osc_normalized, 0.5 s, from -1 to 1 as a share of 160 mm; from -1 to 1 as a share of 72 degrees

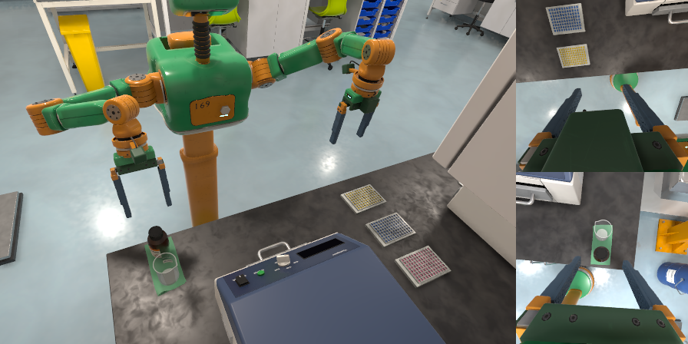R 358 -235 173, 37 0 -93, 2 -100 1, 80. L 377 299 261, -1 0 -100, 0 -100 0, 80. Camera 846 -217 735, -63 34 -70, 41 91 7

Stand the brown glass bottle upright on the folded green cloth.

done
